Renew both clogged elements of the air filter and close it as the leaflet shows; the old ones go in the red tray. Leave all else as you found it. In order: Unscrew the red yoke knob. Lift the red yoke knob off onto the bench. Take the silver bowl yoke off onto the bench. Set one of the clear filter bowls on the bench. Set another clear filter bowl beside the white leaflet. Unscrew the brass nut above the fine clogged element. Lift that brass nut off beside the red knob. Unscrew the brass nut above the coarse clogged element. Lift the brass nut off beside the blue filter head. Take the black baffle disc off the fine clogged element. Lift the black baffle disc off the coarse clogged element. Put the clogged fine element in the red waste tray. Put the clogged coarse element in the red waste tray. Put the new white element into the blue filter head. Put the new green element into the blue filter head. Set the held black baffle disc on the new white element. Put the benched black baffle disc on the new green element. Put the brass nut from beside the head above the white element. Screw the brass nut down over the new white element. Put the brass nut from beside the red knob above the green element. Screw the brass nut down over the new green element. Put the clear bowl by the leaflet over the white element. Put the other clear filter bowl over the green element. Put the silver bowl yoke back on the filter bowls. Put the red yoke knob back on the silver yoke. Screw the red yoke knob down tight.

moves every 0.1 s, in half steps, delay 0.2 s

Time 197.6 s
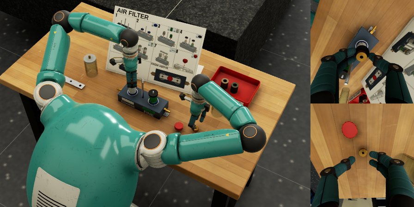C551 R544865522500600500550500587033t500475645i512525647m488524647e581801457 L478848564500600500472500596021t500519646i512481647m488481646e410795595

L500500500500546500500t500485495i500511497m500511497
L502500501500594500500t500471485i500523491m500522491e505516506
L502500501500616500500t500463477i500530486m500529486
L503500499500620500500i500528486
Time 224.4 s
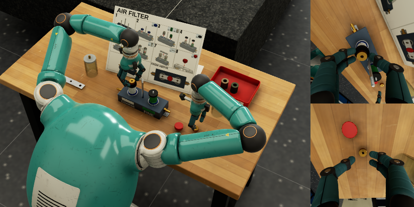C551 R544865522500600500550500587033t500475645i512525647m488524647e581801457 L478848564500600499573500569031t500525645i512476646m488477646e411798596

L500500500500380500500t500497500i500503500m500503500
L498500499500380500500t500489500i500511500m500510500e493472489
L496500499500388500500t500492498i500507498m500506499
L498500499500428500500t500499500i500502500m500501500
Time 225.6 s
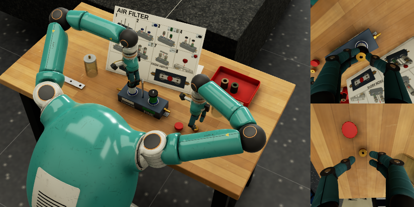C551 R544865522500600500550500587033t500475645i512525647m488524647e581801457 L477848564500600500474500597013t500515644i512487645m488484646e409794595

L503500499501622498500
L503500499500620500500
L503500497500622500500e509518505
L501500496500622500500t500474486i500519491m500522490
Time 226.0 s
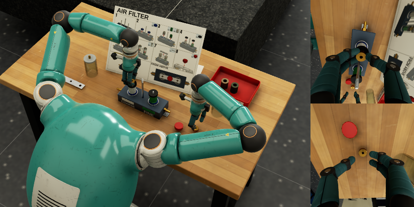C551 R544865522500600500550500587033t500475645i512525647m488524647e581801457 L478848565501600499559500581012t500515644i512487645m488484646e411799597

L501500496500620500500t500491497i500507498m500508498
L499500496500612500500t500501500i500499500m500499500
L499500496500572500500t500502500i500498500m500498500
L499500497500518500500t500502500i500497500m500497500
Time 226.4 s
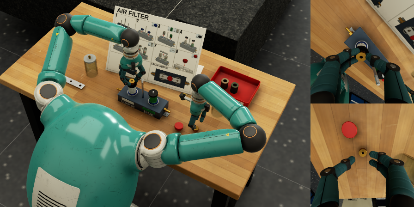C551 R544865522500600500550500587033t500475645i512525647m488524647e581801457 L478848564500600499600501506014t500516644i512486646m488484646e413804598

L500500500500454500500t500503500i500497500m500496500
L500500500500406500500t500506500i500492500m500494500
L499500502500384500500t500507500i500492500e487472494
L499500502500380500500t500504501i500494501
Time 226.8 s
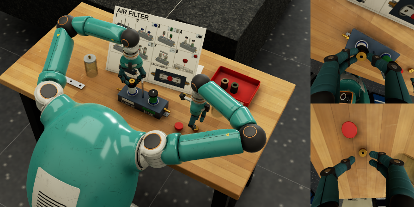C551 R544865522500600500550500587033t500475645i512525647m488524647e581801457 L478848564500600499600500509022t500520645i512482646m488480646e413803597

L499498502500378500500t500502501i500498501
L497500501500378500500
L497500501500380500500
L498500499500380500500t500496500i500504500m500503501e490472491
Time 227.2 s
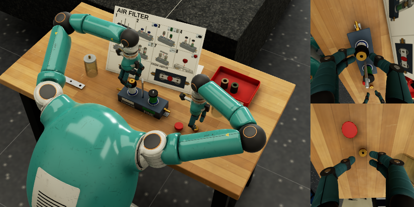C551 R544865522500600500550500587033t500475645i512525647m488524647e581801457 L478848564501600499556500583033t500525645i512475647m488476646e410797596

L498500499500380500500t500489500i500511500m500511501
L498498499500388500500t500490497i500508498m500507498
L500498500500430500500t500498500i500503500m500503500
L500498500500482500500t500497499i500502499m500503499
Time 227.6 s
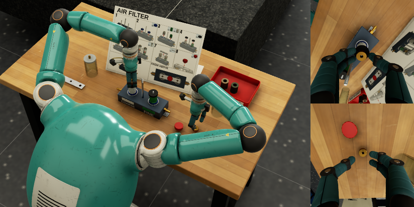C551 R544865522500600500550500587033t500475645i512525647m488524647e581801457 L478848564501600500471500596021t500519646i512481647m488481647e409792594

L502500501500546500500t500483494i500514496m500514496
L502500501500594500500t500469483i500525489m500525489
L502500501500616500500t500463476i500530485m500529485e506522508
L503500499500620500500t500466478i500527486m500527486
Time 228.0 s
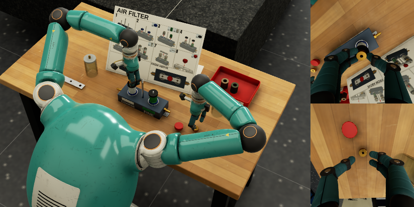C551 R544865522500600500550500587033t500475645i512525647m488524647e581801457 L478848564501600500475500597015t500517645i512484646m488485646e409794595

L503500499500622500500t500468481i500525488m500527487
L503500499500622500500t500469482i500524489m500526488e511520506
L503500497500620500500
L503500497500620500500t500476488i500518492m500520491
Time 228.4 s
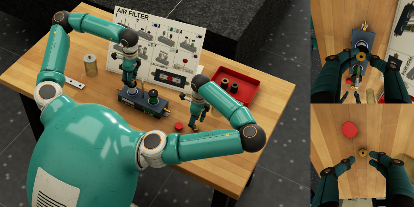C551 R544865522500600500550500587033t500475645i512525647m488524647e581801457 L478848564501600499559500581013t500515644i512486646m488485646e411799596

L501500496500622500500t500492497i500507498m500507498
L501500496501614498500t500501500i500499500m500499500
L499500497501570498500t500502500i500498500m500498500
L499500497500518500500t500503500i500498500m500497500
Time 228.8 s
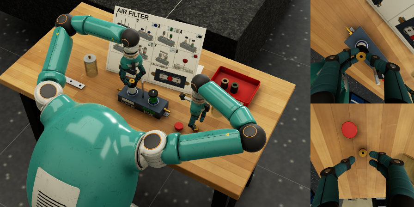C551 R544865522500600500550500587033t500475645i512525647m488524647e581801457 L478848564500600499600500505015t500516645i512485646m488484646e413804598

L500500500500454500500t500503500i500497500m500496500e495484496
L499500502500404500500t500507500i500493500m500493500
L499500502500384500500t500506500i500492500
L499500502500380500500i500495500
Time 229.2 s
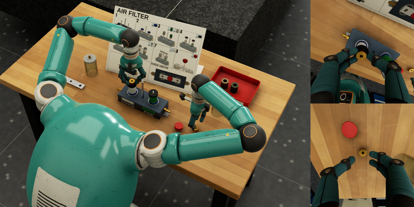C551 R544865522500600500550500587033t500475645i512525647m488524647e581801457 L478848564500600499600500509022t500520645i512481646m488480646e412802597

L499500502500380500500e490474493
L497500501500380500500
L497500501500378500500
L497498501500378500500t500497500i500504500m500504500
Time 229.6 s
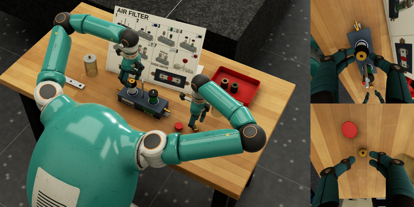C551 R544865522500600500550500587033t500475645i512525647m488524647e581801457 L478848564501600500556500583033t500525645i512475646m488475646e410797596

L498500499500380500500t500490500i500511500m500511500e493472489
L498500499500388500500t500490500i500511500
L500500500500430500500t500492498i500507498m500507498
L500500500500484500500t500480490i500516493m500516493
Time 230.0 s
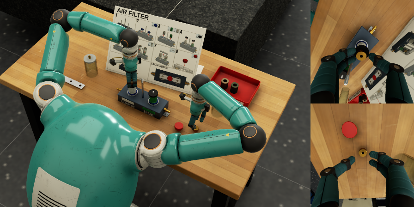C551 R544865522500600500550500587033t500475645i512525647m488524647e581801457 L478848564501600500471500596022t500520645i512481647m488481647e409792594

L502500501500546500500t500468481i500525487m500525487
L502498501498594499500t500467479i500527486m500527486
L502498501500616500500t500466479i500527487m500527487e508520507
L504498499500620500500m500528486
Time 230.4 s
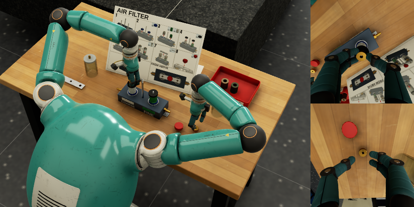C551 R544865522500600500550500587033t500475645i512525647m488524647e581801457 L478848564501600500475500597013t500516644i512486645m488485645e409794595

L503498499500620500500
L503498497500622500500
L503498497500622500500e509518505
L501498496500620500500t500474486i500520491m500522490
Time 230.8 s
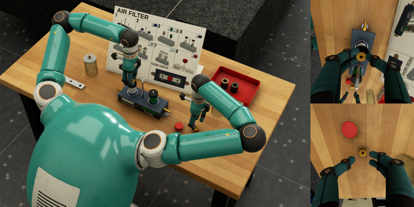C551 R544865522500600500550500587033t500475645i512525647m488524647e581801457 L478849564500600499559500581013t500515643i512486645m488485645e411799597

L501498496501620498500t500491497i500507498m500508498
L501498496500614500500t500501500i500499500m500499500
L499498497500572500500t500502500i500498500m500498500
L500498500500518500500t500503499i500498499m500497499
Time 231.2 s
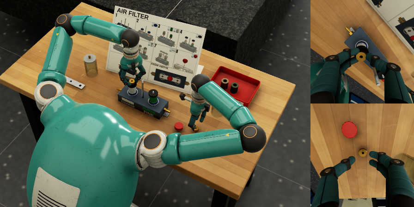C551 R544865522500600500550500587033t500475645i512525647m488524647e581801457 L478848564500600499600500506015t500516644i512485646m488484646e413804598

L500498500500454500500t500503500i500497500m500496500
L500500500500404500500t500506500i500493500m500494500e494476494
L499500502500384500500t500505501i500492501m500495501
L497500503500380500500t500504501i500494501
